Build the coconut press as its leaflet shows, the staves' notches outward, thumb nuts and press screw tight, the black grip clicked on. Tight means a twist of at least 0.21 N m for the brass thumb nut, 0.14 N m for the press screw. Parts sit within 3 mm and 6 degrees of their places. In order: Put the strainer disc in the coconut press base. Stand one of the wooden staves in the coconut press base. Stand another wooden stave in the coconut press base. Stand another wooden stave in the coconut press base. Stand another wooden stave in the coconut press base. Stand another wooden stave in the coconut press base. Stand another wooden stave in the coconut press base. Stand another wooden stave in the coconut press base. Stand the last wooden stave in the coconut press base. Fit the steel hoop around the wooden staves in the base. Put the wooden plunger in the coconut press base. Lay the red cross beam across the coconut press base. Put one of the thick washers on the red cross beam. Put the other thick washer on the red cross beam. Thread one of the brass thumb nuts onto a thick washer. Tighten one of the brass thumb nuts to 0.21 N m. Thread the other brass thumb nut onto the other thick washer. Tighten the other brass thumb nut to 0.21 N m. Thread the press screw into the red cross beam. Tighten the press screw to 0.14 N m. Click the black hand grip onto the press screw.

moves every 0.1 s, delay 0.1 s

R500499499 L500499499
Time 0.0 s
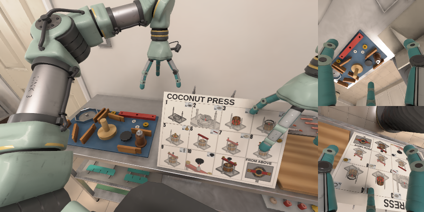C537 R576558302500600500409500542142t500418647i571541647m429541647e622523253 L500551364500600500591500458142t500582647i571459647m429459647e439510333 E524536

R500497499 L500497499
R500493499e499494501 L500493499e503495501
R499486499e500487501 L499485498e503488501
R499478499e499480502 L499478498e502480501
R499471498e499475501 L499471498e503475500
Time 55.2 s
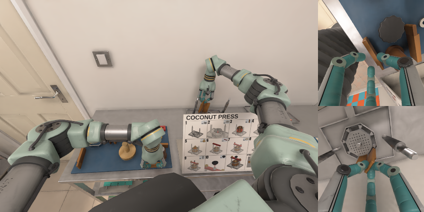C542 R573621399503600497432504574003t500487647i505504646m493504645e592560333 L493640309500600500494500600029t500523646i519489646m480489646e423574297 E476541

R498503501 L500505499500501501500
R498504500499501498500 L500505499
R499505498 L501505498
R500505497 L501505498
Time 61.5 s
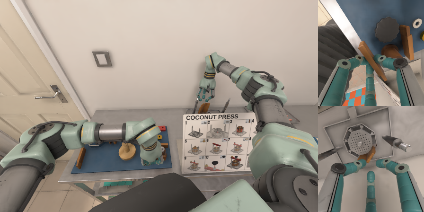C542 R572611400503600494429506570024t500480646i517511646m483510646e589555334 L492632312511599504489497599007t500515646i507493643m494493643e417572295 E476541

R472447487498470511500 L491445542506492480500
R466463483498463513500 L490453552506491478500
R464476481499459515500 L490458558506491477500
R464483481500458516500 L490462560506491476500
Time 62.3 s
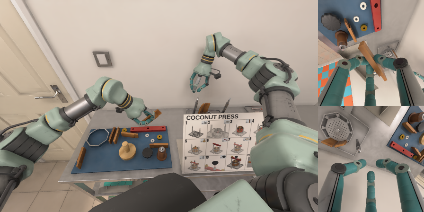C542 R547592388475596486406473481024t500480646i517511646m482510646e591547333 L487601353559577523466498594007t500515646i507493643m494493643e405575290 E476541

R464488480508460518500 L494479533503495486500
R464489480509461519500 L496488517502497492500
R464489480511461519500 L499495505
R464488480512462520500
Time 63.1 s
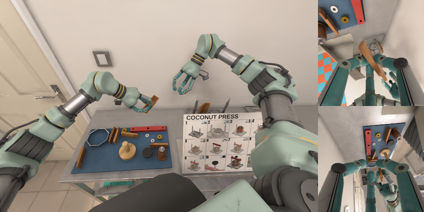C542 R523585377451585479472462412024t500480646i517511646m482510646e592552333 L486597360566571526463500593007t500515646i507493643m494493643e407576290 E476541

R464489481519466522500
R464489481520467522500
R466489481520469521500
R469490483519473520500
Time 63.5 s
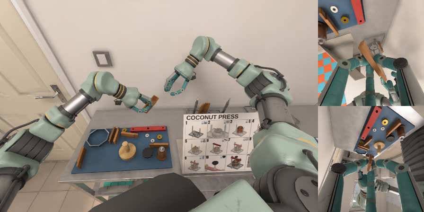C542 R510581371440576475518483403024t500480646i517511646m482510646e590556334 L486597360566571526463500593007t500515646i507493643m494493643e407576290 E476541

R476493487515480515500
R486495492509489509500
hold
hold
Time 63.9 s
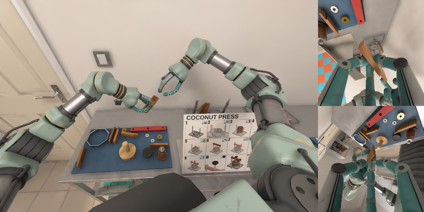C542 R504580368434571474537500407024t500480646i517511646m482510646e590558334 L487597360566571526463500593007t500515646i507493643m494493643e407576290 E476541

R500499498
hold
L499498498
Li496506497
hold
R500499498
L500498498
hold
R499499498
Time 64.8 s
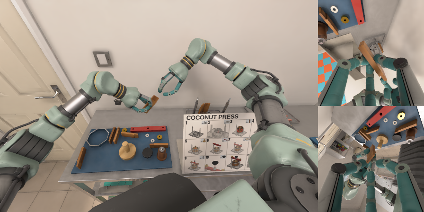C542 R504580368434571474537500407024t500480646i517511646m482510646e590558334 L486596360566571526463500593007t500515646i507493643m494493643e407576290 E476541

hold
R498500497 L499498498
R492506494498502498500
R484513490496504496500
R479517489495504496500
R480517490
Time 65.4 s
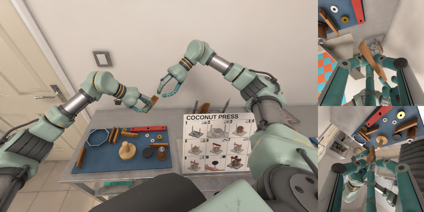C542 R500584366436572473534495406024t500480646i517511646m482510646e588560335 L486596360566571526463500593007t500515646i507493643m494493643e407576290 E476541

R487511493
R494505495500501500500
hold
R500499498
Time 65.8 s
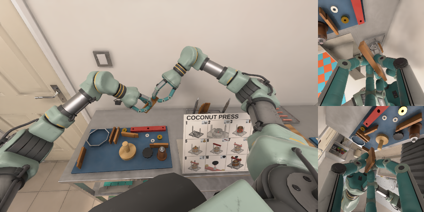C542 R497587364436572473533494406024t500480646i517511646m482510646e587562335 L486596360566571526463500593007t500515646i507493643m494493643e407576290 E476541

hold
Rt500504500i498498500m503499500
Rt500505500i497497500m503498500
Rt500505500m504498500
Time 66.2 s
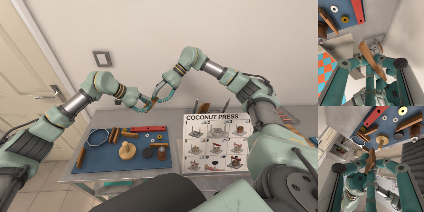C542 R497587365436572473532494406021t500482647i516510646m484509646e587562336 L486596360566571526463500593007t500515646i507493643m494493643e407576290 E476541

Rt500505500i497498500m504498500
Rt500505500i496498500m504498500
Rt500505500m504498500
Rt500499500i496498500m499500500
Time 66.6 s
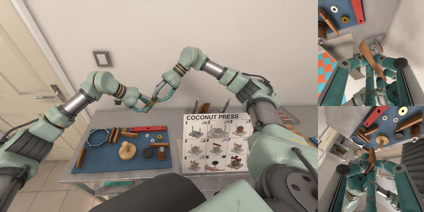C542 R497587365436572473532494406012t500487647i512508647m488508647e587562335 L486596360566571526463500593007t500515646i507493643m494493643e407576290 E476541

Ri496497500m499500500
Ri496497500
Ri495496500
Ri495496499
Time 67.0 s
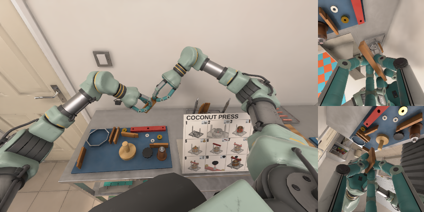C542 R497587365436572473532494406011t500485647i509506647m487508647e587562335 L486596360566571526463500593007t500515646i507493643m494493643e407576290 E476541

Rt500502499
Rt500506497i495496496m505497497
Rt500510496i491494494m510494495
Rt500511495i489492492m512493494
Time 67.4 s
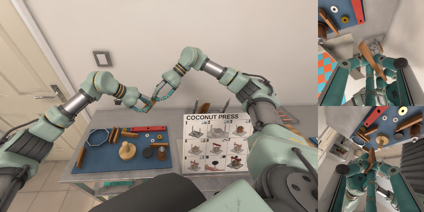C542 R497587365436572473532494406006t500486647i505505646m490506645e587562335 L486596360566571526463500593007t500515646i507493643m494493643e407576290 E476541

Rm508494495
Rt500510495m508494495
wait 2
Lt500495498i498503499m502503499
L499498498t500501500i499500500m501500500
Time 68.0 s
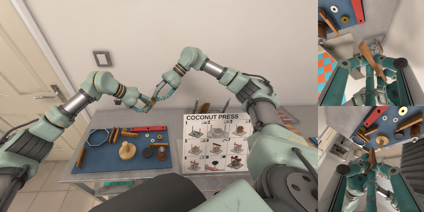C542 R497587365436572473532494406003t500487646i504505646m492505644e587562335 L486596360566571526463500593007t500515646i507493643m494493643e407576290 E476541

Lt500501500i501499500m499499500
Lt500502500i503499500m497499500
Lt500503500i504498500m496498500
Lt500505500i507497501m492497501
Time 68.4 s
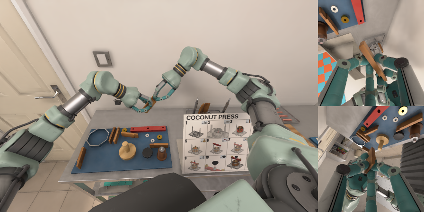C542 R497587365436572473532494406003t500487646i504505646m492505644e587562335 L486596360566571526463500593012t500518647i509492644m492492644e407576290 E476541

Li508498502m492497502
Li507498502m493498502
Li505499502m495499502
Li503499501m496500501
